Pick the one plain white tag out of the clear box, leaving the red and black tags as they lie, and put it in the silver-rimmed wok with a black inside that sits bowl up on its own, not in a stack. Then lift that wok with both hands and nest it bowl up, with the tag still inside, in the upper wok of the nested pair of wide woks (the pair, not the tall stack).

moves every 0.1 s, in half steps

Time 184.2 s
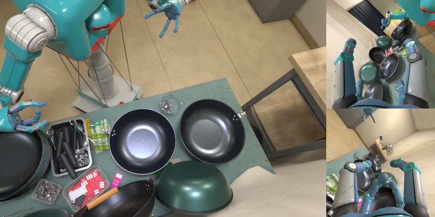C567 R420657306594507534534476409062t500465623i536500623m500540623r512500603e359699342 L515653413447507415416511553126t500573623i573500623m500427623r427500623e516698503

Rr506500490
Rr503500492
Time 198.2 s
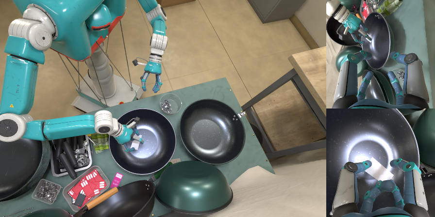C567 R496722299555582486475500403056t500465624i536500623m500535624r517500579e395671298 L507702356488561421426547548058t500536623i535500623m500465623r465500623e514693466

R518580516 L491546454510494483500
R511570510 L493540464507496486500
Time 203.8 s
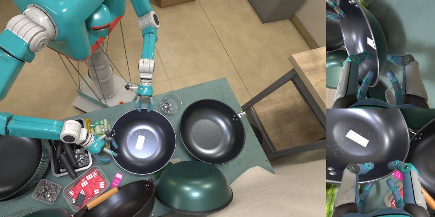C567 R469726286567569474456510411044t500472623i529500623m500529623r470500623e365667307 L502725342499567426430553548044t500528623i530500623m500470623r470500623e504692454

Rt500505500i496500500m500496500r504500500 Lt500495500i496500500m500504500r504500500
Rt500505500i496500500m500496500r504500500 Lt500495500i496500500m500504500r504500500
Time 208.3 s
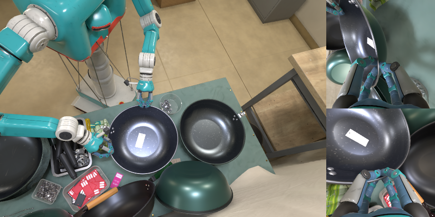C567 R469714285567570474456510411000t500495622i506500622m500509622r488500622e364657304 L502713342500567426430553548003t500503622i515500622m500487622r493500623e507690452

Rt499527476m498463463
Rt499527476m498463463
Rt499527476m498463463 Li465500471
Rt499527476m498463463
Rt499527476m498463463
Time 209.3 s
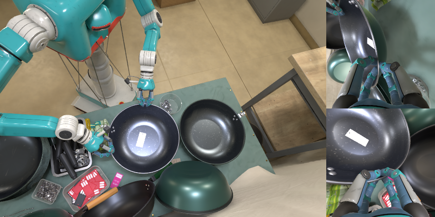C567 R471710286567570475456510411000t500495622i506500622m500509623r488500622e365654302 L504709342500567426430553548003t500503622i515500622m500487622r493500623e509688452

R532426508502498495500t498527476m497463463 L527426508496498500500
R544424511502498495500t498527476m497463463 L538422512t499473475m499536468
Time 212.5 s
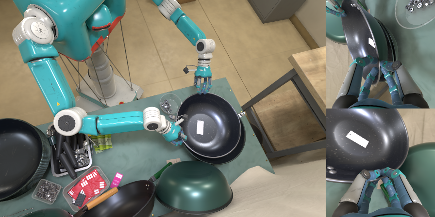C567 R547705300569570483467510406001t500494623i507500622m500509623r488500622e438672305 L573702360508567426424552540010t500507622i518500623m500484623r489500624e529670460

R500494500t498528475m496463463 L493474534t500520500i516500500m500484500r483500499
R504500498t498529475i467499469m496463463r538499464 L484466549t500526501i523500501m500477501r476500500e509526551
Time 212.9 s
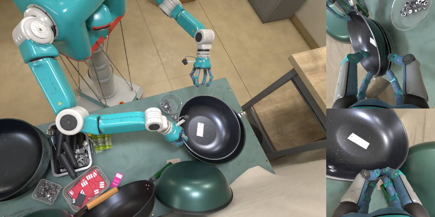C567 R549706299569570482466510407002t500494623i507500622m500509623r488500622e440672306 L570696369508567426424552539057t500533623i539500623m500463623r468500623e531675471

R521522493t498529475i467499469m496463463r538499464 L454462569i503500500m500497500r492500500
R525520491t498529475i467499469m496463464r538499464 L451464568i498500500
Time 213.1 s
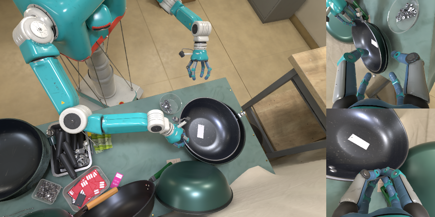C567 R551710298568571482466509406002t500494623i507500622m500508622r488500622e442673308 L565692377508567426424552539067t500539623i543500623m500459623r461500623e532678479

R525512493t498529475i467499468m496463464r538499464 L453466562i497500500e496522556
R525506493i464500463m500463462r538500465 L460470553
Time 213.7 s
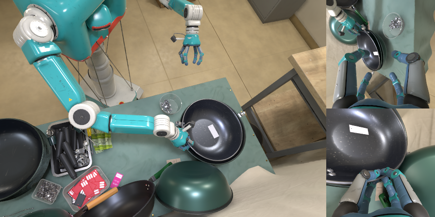C567 R557715296569570483467509406000t500494623i507500622m500508622r487500622e448672312 L555686390508567426424552539066t500540623i540500623m500460623r460500623e531682491

L497496503
hold
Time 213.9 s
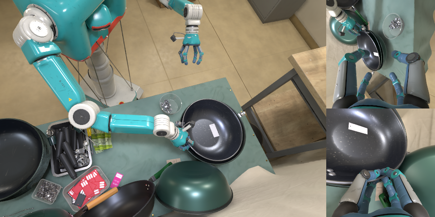C567 R557715296569570483467509406000t500494623i507500622m500508622r487500622e448672312 L555686390508567426424552539066t500540623i540500623m500460623r460500623e531682491

hold
hold
R502494499
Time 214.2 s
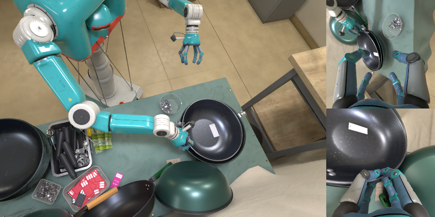C567 R557715296569570482467509406000t500494623i507500622m500508622r487500622e448672312 L555686390508567426424552539066t500540623i540500623m500460623r460500623e531682491

R504494500
R506494499
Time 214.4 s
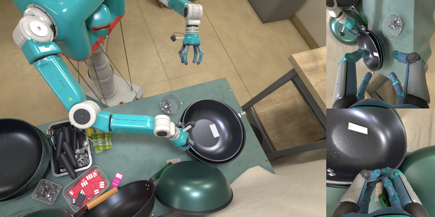C567 R558715296569570482467509406000t500494622i507500622m500508622r487500622e449672313 L555686390508567426424552539066t500540623i540500623m500460623r460500623e531682491

R509492500
R510492502 L498496501
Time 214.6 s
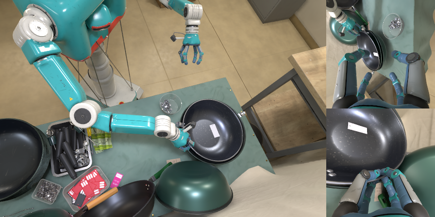C567 R558715295569570482467508406000t500494622i507500622m500508622r487500622e450671313 L555686390508567426424552539066t500540623i540500623m500460623r460500623e531682491

R511494504
hold
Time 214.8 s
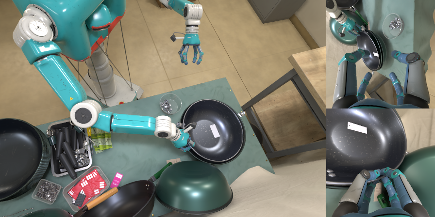C567 R558715295569571482467508406000t500494622i507500622m500508622r487500622e450671313 L555685390508567426424552539066t500540623i540500623m500460623r460500623e531682491

hold
hold
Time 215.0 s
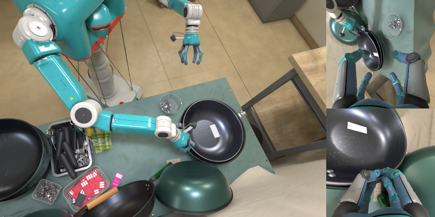C567 R559715295569571482467508406000t500494622i507500622m500508622r487500622e450671313 L555686390508567426424552539066t500540623i540500623m500460623r460500623e531682491

R508494508504502494500t500524479i468500468m500467468r535500470
R508492508t500507491i485500486m500484486r519500487
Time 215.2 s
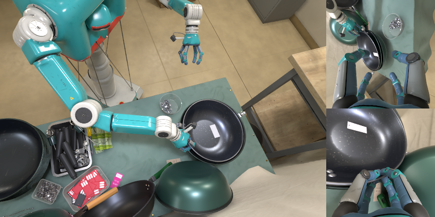C567 R559715295568571482467508406000t500494622i507500622m500508622r487500622e451671313 L555686390508567426424552539066t500540623i540500623m500460623r460500623e531682491

R506490508504500494500t500486500i511500499m500510499r495500499
R504486509t500481501i520500501m500520501r485500501
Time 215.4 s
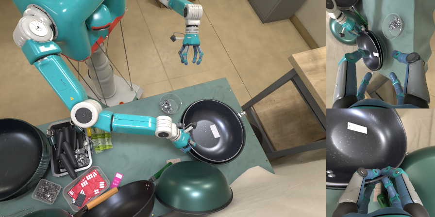C567 R559714295569571482467508406010t500488621i512500621m500511621r484500622e451671313 L555686390508567426424552539066t500540623i540500623m500460623r460500623e531682491

R496482511t500477503i522500502m500523503r483500502
R486482513t500488501i515500502m500519501r487500501
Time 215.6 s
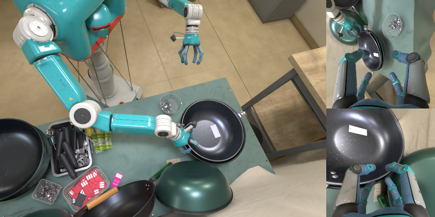C567 R559712296570569483467510406040t500473623i526500623m500526623r470500624e450671312 L555686390508567426424552539066t500540623i540500623m500460623r460500623e531682491

R471476513i506500501m500507501r494500500
R456462513i501500500m500499500r499500499
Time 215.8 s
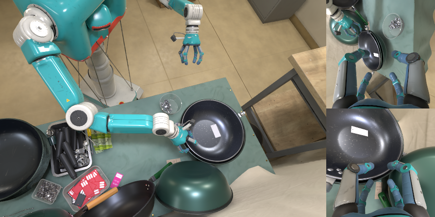C567 R555709297570569483467510406047t500472623i529500623m500531623r467500624e447671310 L555686390508567426424552539066t500540623i540500623m500460623r460500623e531682491

R443446519i499500500r503500499
R436438524r505500500
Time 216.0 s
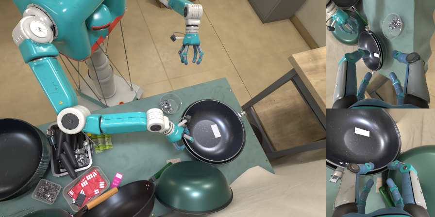C567 R549703299570569483467510406044t500472623i529500623m500529623r468500623e441671307 L555685390508567426424552539066t500540623i540500623m500460623r460500623e531682491

R437434526e449492470
R440436527
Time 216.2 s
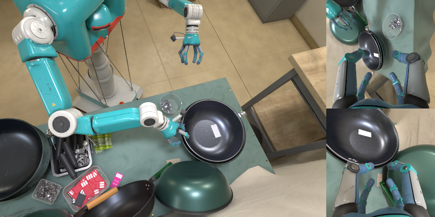C567 R543696302570569483467510406043t500472623i528500623m500528623r471500623e435670303 L555686390508567426424552539066t500540623i540500623m500460623r460500623e531682491

R448444525
R454452520r501500500
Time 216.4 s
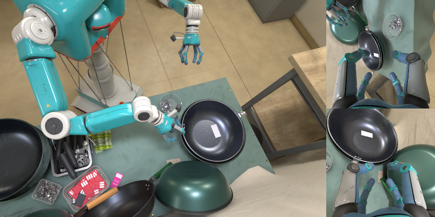C567 R537691304570569483467510406043t500472623i528500623m500528623r472500623e431668301 L555686390508567426424552539066t500540623i540500623m500460623r460500623e531682491

R465462515
R474472511
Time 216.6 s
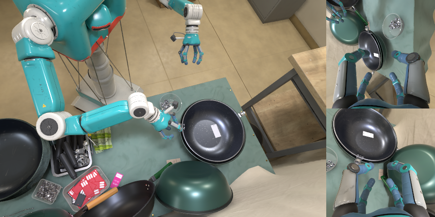C567 R534687306570569483467510406043t500472623i528500623m500528623r472500623e428667299 L555686390508567426424552539066t500540623i540500623m500460623r460500623e531682491

R487482506
R495492502
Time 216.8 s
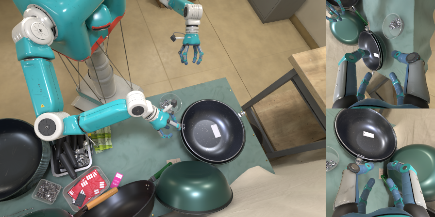C567 R533686306570569483467510406043t500472623i528500623m500528623r472500623e427666298 L555686390508567426424552539066t500540623i540500623m500460623r460500623e531682491

hold
hold
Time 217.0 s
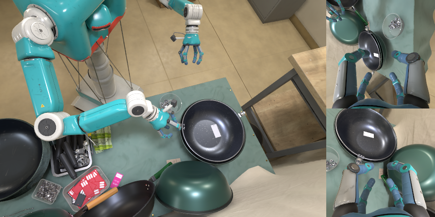C567 R533686306570569483467510406043t500472623i528500623m500528623r472500623e427666298 L555686390508567426424552539066t500540623i540500623m500460623r460500623e531682491

hold
hold
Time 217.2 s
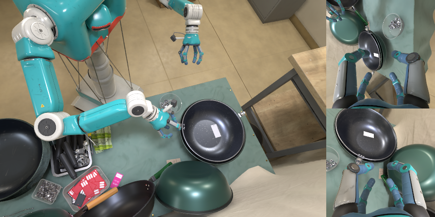C567 R533686306570569483467510406043t500472623i528500623m500528623r472500623e427666298 L555686390508567426424552539066t500540623i540500623m500460623r460500623e531682491

hold
hold
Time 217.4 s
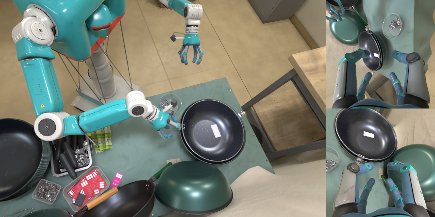C567 R533686306570569483467510406043t500472623i528500623m500528623r472500623e427666298 L555686390508567426424552539066t500540623i540500623m500460623r460500623e531682491

hold
hold
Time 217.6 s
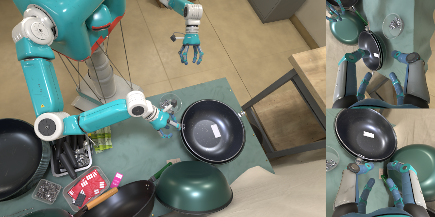C567 R533686306570569483467510406043t500472623i528500623m500528623r472500623e427666298 L555686390508567426424552539066t500540623i540500623m500460623r460500623e531682491

done
